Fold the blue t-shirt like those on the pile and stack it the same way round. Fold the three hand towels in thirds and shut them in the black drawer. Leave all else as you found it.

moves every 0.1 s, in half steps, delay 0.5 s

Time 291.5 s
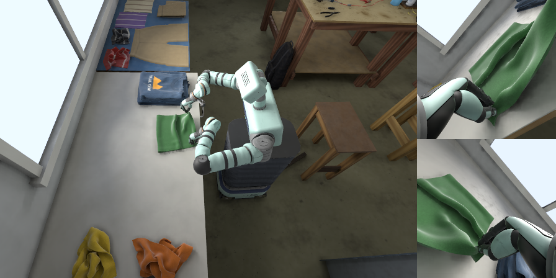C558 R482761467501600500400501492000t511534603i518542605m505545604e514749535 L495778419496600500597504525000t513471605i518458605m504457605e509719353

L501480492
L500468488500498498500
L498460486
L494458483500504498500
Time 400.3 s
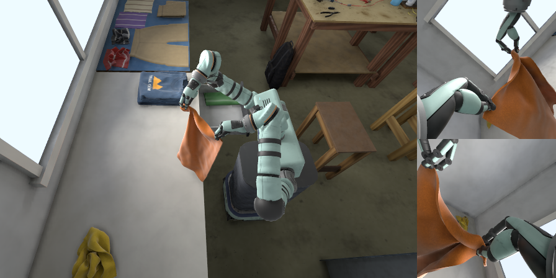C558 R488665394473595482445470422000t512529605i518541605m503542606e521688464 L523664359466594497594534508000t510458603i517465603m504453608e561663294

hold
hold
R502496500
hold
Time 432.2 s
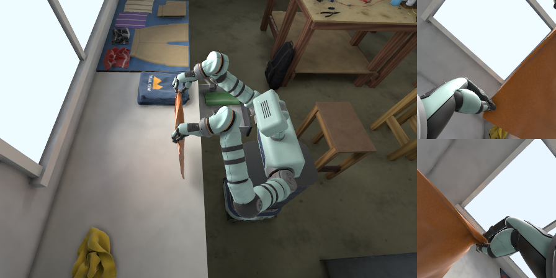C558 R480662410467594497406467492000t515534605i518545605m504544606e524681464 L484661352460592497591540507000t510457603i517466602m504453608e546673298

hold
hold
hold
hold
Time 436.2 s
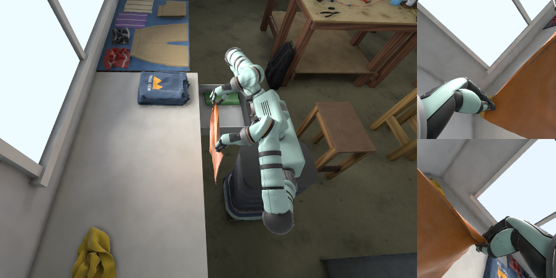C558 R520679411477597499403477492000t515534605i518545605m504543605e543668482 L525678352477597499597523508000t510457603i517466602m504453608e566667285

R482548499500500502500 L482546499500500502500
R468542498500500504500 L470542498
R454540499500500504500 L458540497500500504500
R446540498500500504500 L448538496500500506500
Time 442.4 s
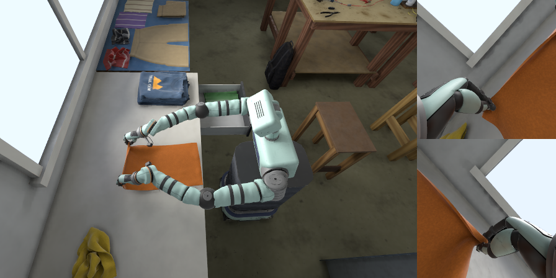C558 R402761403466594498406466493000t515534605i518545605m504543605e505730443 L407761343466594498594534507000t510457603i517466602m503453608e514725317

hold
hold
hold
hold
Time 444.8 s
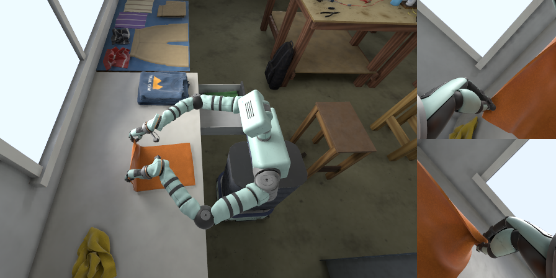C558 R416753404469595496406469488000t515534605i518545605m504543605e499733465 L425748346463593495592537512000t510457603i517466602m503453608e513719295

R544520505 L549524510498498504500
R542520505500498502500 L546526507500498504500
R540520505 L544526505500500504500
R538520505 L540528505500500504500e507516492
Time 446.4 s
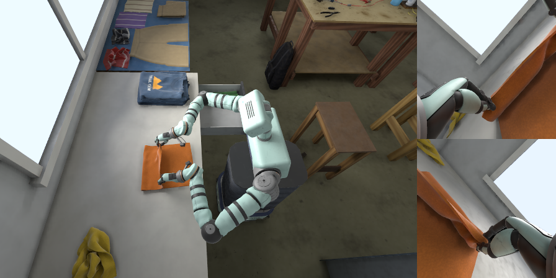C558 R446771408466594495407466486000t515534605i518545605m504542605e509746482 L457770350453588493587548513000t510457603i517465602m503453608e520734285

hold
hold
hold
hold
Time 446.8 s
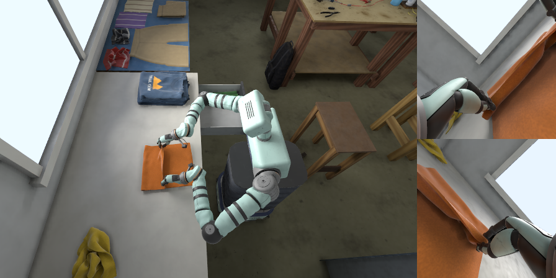C558 R448775408466594495407466486000t515534605i518545605m504542605e511748483 L460774350451587493586550513000t510457603i517465602m503453608e521737285

hold
R498496498 L498498500
R496498498
hold
R502496500
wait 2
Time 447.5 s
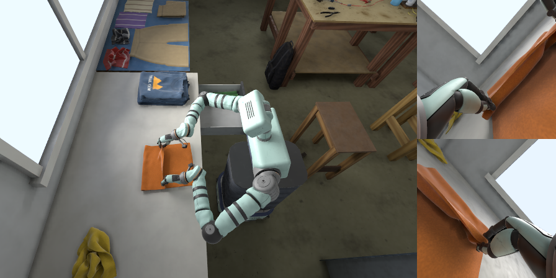C558 R448775408467594495407466486000t515534605i518545605m504542605e511748483 L460774350451587493586550513000t510457603i517466602m503453608e521737285

Rt502528484i498484491m500493495 Lt506477487i499510493m501514491
Rt499507495i499500498m499507499 Lt504500498i501490503m500498497
Rt498485500i499515500m500515500 Lt503520502i502473505m499487498
Rt498479501i499518501m500519501 Lt503527502i501471503m498487498
Rt499478501i500519501m500519501 Lt504530503i501477502m499487497
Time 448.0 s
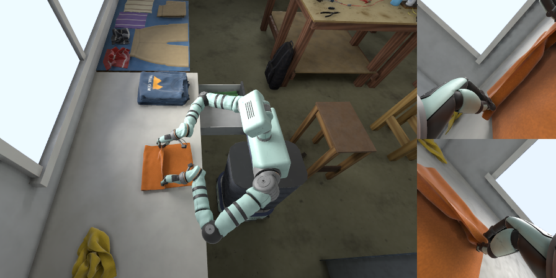C558 R447775408467594495407466486000t515534605i518545605m504542605e510748483 L459774350451587493586550513000t510457603i517466602m503453608e521737285

Rt499489500i500509500m500510500 Lt501519500i499488499
Rt500497500i500502500m500503500 Lt499508500i499493499
Li499495499
hold
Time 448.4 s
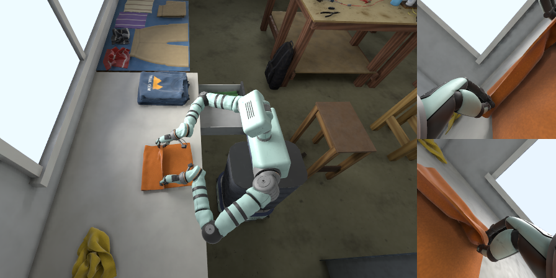C558 R447775408466594495407466486012t514529604i518553605m503552604e510748483 L459774350451587493586550513002t511462602i518453605m504444607e521737285

Ri500499500 Lm500501500
Lt500497500i500499501m500499501
Lt501491499i500504500m500502500
Lt501485497i500509499m501504499
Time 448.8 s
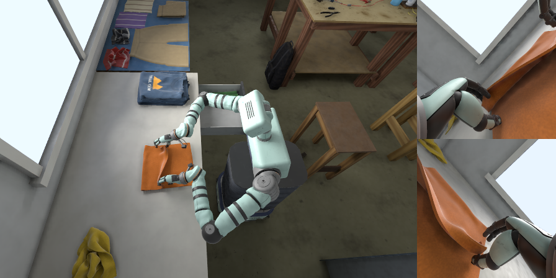C558 R447775408467594495407466486039t513514605i518565605m503565605e510748483 L459774350451587493586550513040t513486604i518434605m503432604e521737285

Lt500503500i500501500m500502500
Li500498501m500502501
Li500496501
hold
Li500498500
Lm501501500
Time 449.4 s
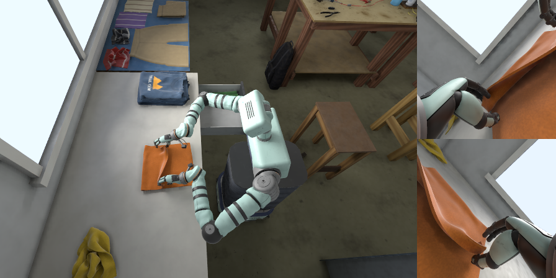C558 R447775408467594495407466486038t513514605i518565605m503565605e510748483 L459774350451587493586550513027t514476603i518439604m503435604e521737285

R506490502500500498500 L504490498500500498500
R516472505500500496500 L514472499501500492500
R526458506501500492500 L524460500503500486500
R536460507501500488500 L532460500503500482500
R542466507501500488500 L538464503502500480500
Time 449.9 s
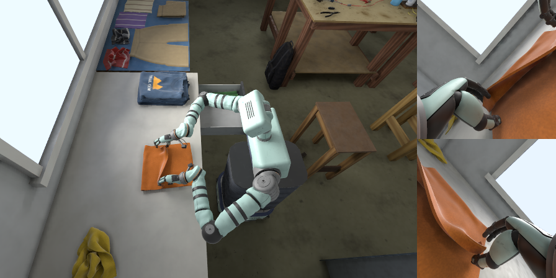C558 R447775408467594495407466486038t513514605i518565605m503565605e510748483 L459774350451587493586550513038t513486604i518435605m503435605e521737285

R550472506501500488500 L546470507502500478500
R558478508503500486500 L554476508504498476500e496470500
R566486509503500484500 L558480508504498476500i499499500e496466502
R568490509503500486500 L560484508504500476500m500502499
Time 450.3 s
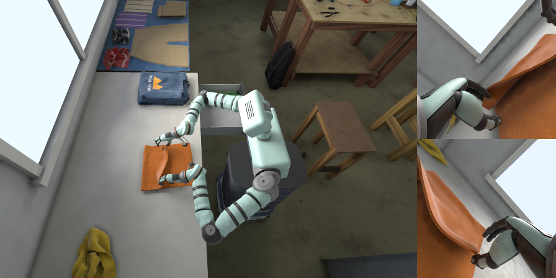C558 R450770408470595495406469485038t513514605i518565605m503565605e510746484 L462770350456589494588545514038t513486604i518435605m504435606e521734284

R566496507503500486500 L560490506504500478500
R562504507503500486500 L558500506502500480500
R558512506503500486500 L552510508501500482500
R554518506501500486500 L546518507501500484500m500501500
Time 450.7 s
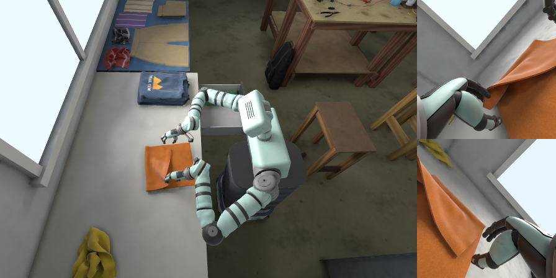C558 R461765410479598496404478485038t513514605i518565605m503565605e510741487 L472764351471595496594530515038t513486604i518435605m504435606e521728283

R548522508501500488500 L544524507501498486500
R538522507503500492500 L536520507503498488500
R522510504 L518508503
hold
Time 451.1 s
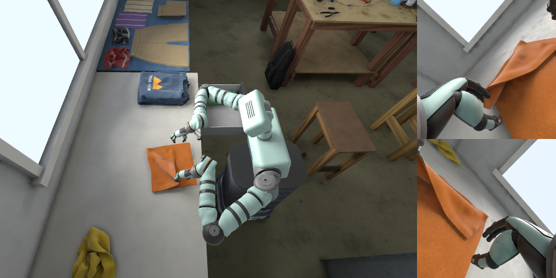C558 R475764412488599498402488485038t513514605i518565605m503565605e511738490 L485763353486599498598514515038t513486604i517435605m503435605e521722283

R502498498 Li500500501
hold
R496496498t500505500i500495500m500496500 Lt500496500i500504500m500505500
R483496491m500495500 Li500508499m500505500
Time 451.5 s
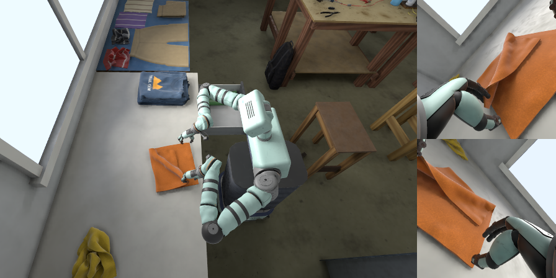C558 R485769414496600499401496484038t513514605i518565605m503565605e513738491 L494768354496600500599504516038t513486604i517435605m503435605e520722284

R469496484500498498500t500502500i500499500m500499500 L502498500t500496500i500508499m500505500
R463494481500496500500t501511497i500493498m500496499 L500500500500502500500t500496500i500506500m500505500
R463494479500496500500t500502500i500498500m500499500 L498498500i500505500m500505500
R463496479500496500500t500508498i500494499m500497499 L496498500t500496500i500505500m500505500
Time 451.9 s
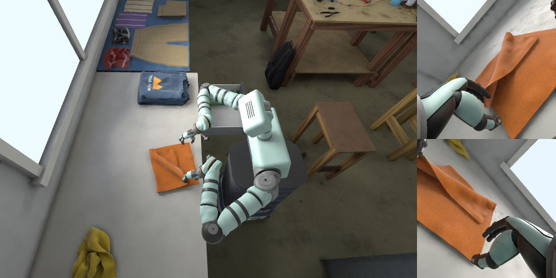C558 R486770413496600499401496485038t513514605i518565605m503565605e513738491 L494768354497600500599503516038t513486604i518435606m503435605e520723284

R463496479t499496501i500502501m500500501 L496498500i500506500m500505500
R464496477500496502500 L496498500t500496500i500506500m500505500
R464498477 L494496498t500496500i500506500m500506500
R466500477498496502500 L494496498t500496500i500507499m500506499
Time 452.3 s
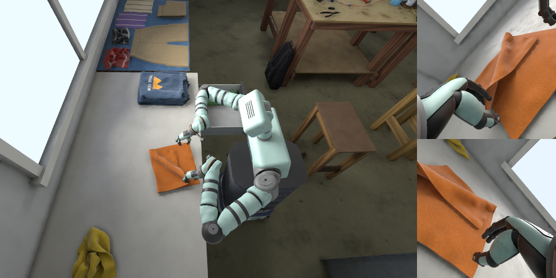C558 R480770411497600499401497483028t513520604i518560605m503561605e511739488 L494768354497600500599503515027t513482604i518443605m503442605e520723284

R468504478 L492496497t500496500i500507499m500506499
R470514478 L490496499t499496500i500506500m500505500
R477522482 L492498499t499496500i500505499m500505500
R489526491 L494498498t500496500i500505499m500505500
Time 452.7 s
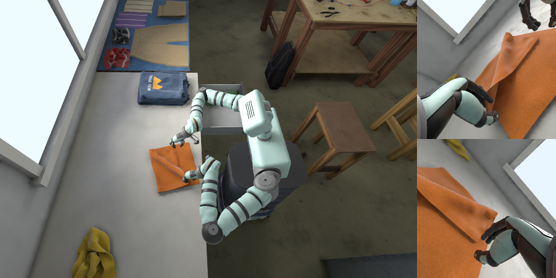C558 R471770406498600500402498480025t513521604i518558605m503560605e508740483 L493769354497600500599503515017t513478604i518449606m503448606e521723283

R498524498 L496496500t500495500m500505500
R502512502 Lt500495500m501505500
Lt500494500
Lt500493500
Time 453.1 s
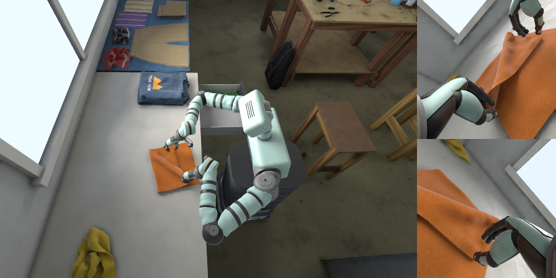C558 R463772400498600499402498478028t512519605i518559605m503560606e505744476 L490769354497600500599503515003t513472604i518457605m503455605e521724283

Lt500491499
Lt501485495i498507497m500507496
Lt503472487i497516492m501512493
Lt505463477i496522486m502516490
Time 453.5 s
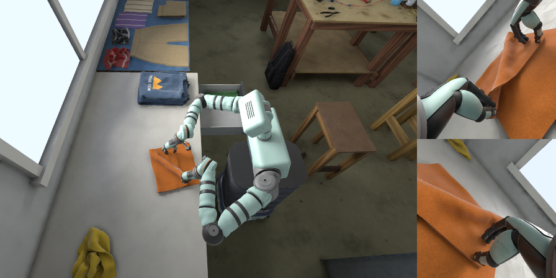C558 R462777400497600499402497478028t512519605i518559605m503560606e506746476 L489768354497600500599503515000t513470605i518461605m503459607e521724283

R502498500 Lt506463477
R502500500 Lt507465479
R502502500 Lt507468480
R502502500
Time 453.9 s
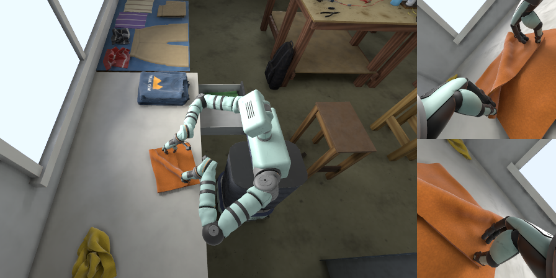C558 R462777400497600499402497479028t512519605i518559605m503560606e506746476 L489769354497600500599503515000t513468606i518462604m503458607e521724283

R502504500
L502498500
hold
R502502500
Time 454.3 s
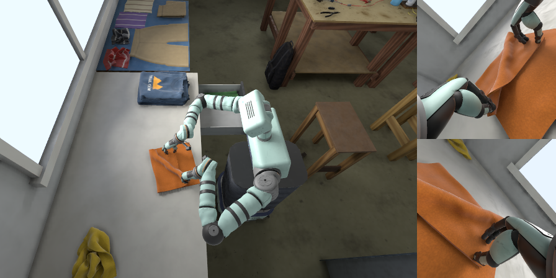C558 R462777400497600499402497479028t512519605i518559605m503560606e506746476 L489769354497600500599503515000t510462604i517466603m502459607e521724283

Ri500501500
Rm500500499
hold
Rt501499500
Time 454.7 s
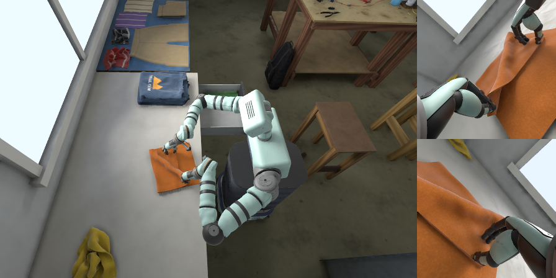C558 R462778400497600499402497479027t512519605i518559605m503560606e506747476 L489769353497600500599503515000t510462604i517466603m502459607e521724283

Rt501502500i500498500m500499500
R502500500t500505500i500495500m500496501
Ri500495500
Rt500505500i500494500m500496500
Rt500505500i500494500m500495500
Rt500505500i500494500m500495500
Rt500506500i500493500m500495500
Rt500507499i500492499m500494499
Rt500503499i500491499m500494499
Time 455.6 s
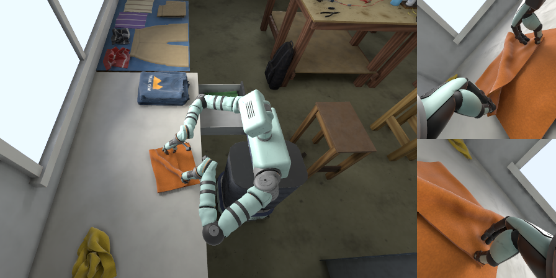C558 R462778400497600499402497479022t512522605i518556606m503557605e506747476 L489769353497600500599503515000t510462604i517466603m502459607e521724283

Ri500493499m500494500
R502502500i500497499m500495500
R504500500m500494500
Rm500494499
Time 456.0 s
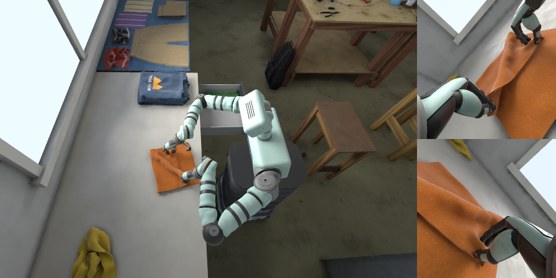C558 R462778400497600499402497479016t512524605i518551606m503553606e506747476 L489769353497600500599503515000t510462604i517466603m502459607e521724283

Rm500493499
Rt501508498i499495498m500497498
Rt503522493i499486494m501494496
Rt504534485i498479489m501490494
